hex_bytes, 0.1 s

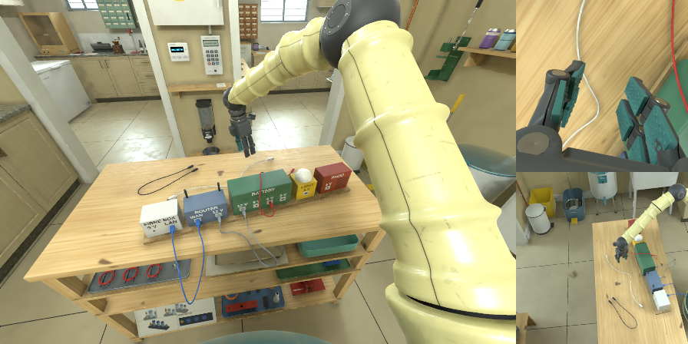R -52 472 761, 15 99 8, 53 -1 -85, 50. Base. Camera 631, 0 62 78, 100 0 0

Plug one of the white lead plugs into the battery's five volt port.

8D37828C87EC7FB8898D7800800800
